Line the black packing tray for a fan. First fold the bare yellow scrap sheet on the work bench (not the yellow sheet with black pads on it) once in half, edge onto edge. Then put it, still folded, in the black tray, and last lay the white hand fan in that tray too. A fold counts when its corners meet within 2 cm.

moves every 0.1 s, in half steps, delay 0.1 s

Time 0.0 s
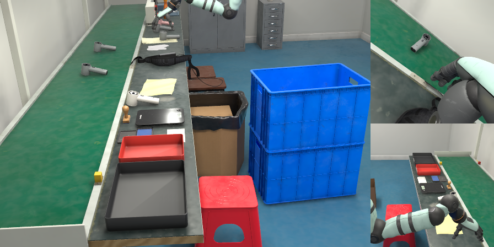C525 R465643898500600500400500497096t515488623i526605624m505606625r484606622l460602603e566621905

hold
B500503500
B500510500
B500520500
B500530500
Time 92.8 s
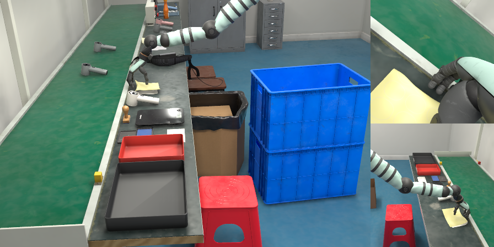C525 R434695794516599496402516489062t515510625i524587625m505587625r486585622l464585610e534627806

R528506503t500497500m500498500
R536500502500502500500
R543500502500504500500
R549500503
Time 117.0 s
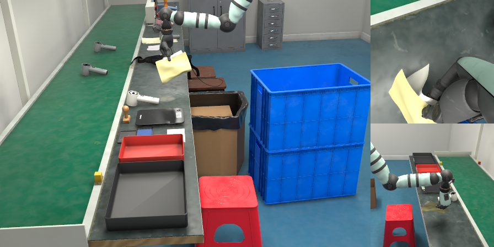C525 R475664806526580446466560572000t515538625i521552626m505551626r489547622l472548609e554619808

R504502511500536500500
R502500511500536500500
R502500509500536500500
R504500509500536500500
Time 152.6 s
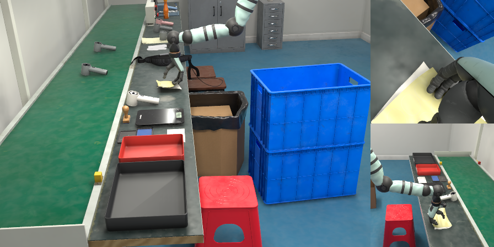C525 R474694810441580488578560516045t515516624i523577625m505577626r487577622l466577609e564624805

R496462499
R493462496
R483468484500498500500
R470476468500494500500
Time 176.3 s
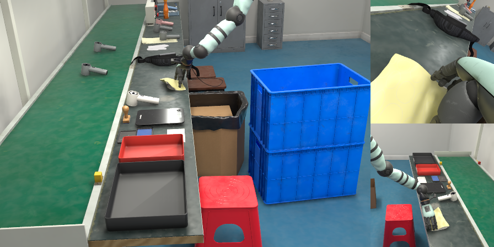C525 R487698810482598502486496599096t515492623i526606624m505606625r484607622l460602603e563607788

R500466498502494499500t500497500m500501500
R503454497503488497500t500496500m500501500
R506440493506480493500
R506438491508478494500
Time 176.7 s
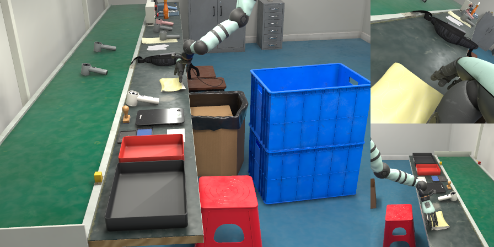C525 R488690810484599502480495598096t515488623i526606624m505606625r484607622l460602603e568609789

R504464493505486497500
hold
R500500502
hold
R500500500
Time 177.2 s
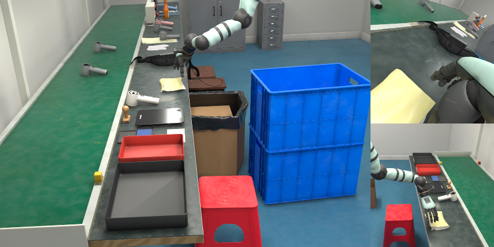C525 R489683809486599504471492595096t515488623i526606624m505606625r484607622l460602603e572611790

R500498498500496500500t500504501i499495501m500497500r500497500l500499501
R503490497502482499500t500507501i499491501m500494500r501494500l501496502
R505482495504470499500t500510501i499490501m500491500r501491500l501494503
R507482496506466499500t500511501i499490500m500490500r501490500l502493503
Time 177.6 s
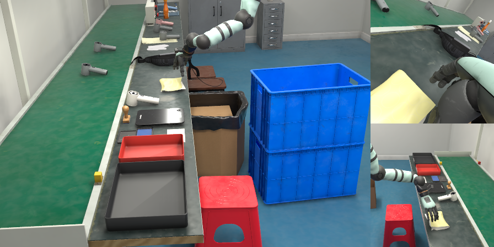C525 R489681808486599504462491592092t515492624i525598625m505602625r484602622l461598605e575612791

R506484493506466499500t500509500i499490500m500490500r501490500l501494503
R504486493506466499500i499490500m500490500r501490500l501495502
R506488493504464499500i500496500m500495500r500496500l501495501
R505490495504464499500t500501498i500497500m500495500r500496500l501495501
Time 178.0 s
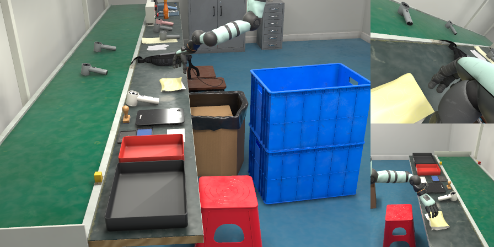C525 R490678807486599505439488579068t515504625i524586626m505589625r485589622l463589609e585615796

R507490496504466501500t500503500i500499500m500496500r500496500
R506490493504466501500t500502500m500499500
R508492494504464499500t500506500i500497500m500499500
R506494493504464499500t500502500i500499500
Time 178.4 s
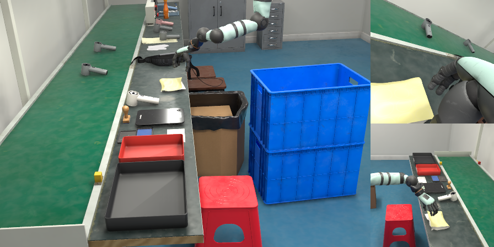C525 R491676806486599505420486559063t515506624i524584626m505585625r486585622l464585610e595617802

R507496496502466499500t500503500i500499500m500499500
R507496496500466498500t500501500i500501500
R507496496500464498500
R507498496501464496500i500501500
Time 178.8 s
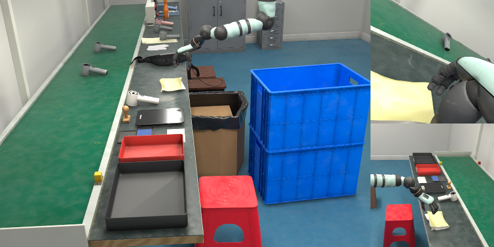C525 R493675804487599503407487535059t515510624i524583626m505585625r486585622l464585610e604617805

R507500496501464496500
R507500496500466498500
R509500496500468498500
R507500497499474498500
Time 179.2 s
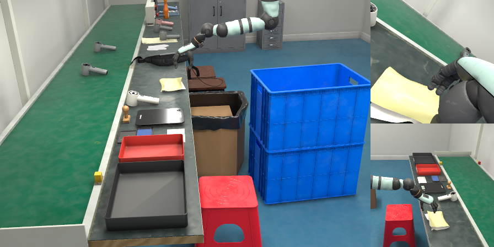C525 R495675803489599501401489509060t515510624i524584626m505585625r486585622l464585610e609617805

R502500499499482498500
hold
R500500498500498500500
hold
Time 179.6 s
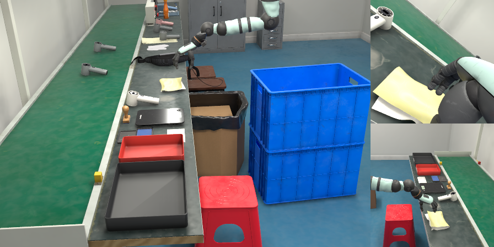C525 R495675803490599500401490498060t515510624i524584626m505585625r486585622l464585610e610617804

hold
R482504490498500489500
R464510477499500479500
R448512467498500473500
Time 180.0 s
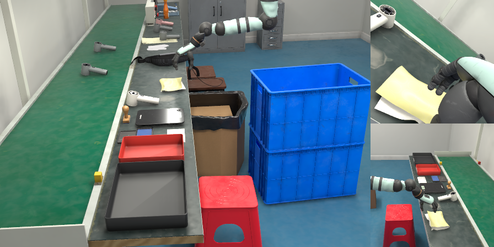C525 R493676801495600499400495497059t515510624i524584626m505585625r486584622l464585610e607617804

R448518461496500466500
R442516458496500466500
R441516461497500469500
R455524471498498475500
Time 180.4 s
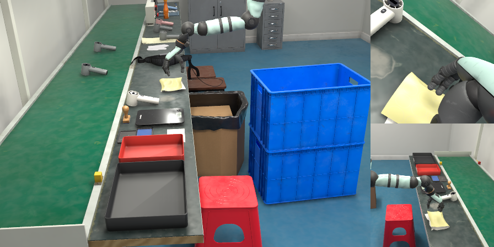C525 R482679792519598497402519497059t515510624i524584626m505585625r486584622l464585610e584615804

R467530482497498485500
R478540491499500494500
R482544496
R492536500500500500500
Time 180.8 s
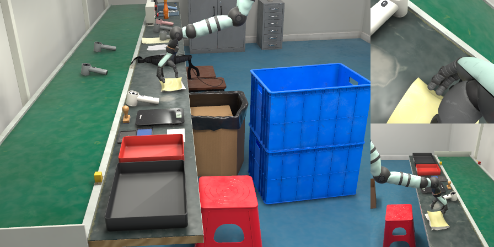C525 R475687789530595496405530496059t515510624i524584626m505585625r486584622l464585610e567610802

R500526500
R508518500
R512512501
R514510501
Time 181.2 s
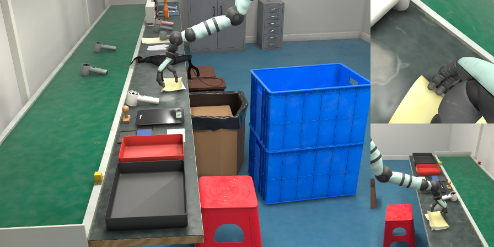C525 R476692789530595496405530496059t515510624i524584626m505585625r486584622l464585610e564609802

R514510501
R513510499
R512510501
R510510500
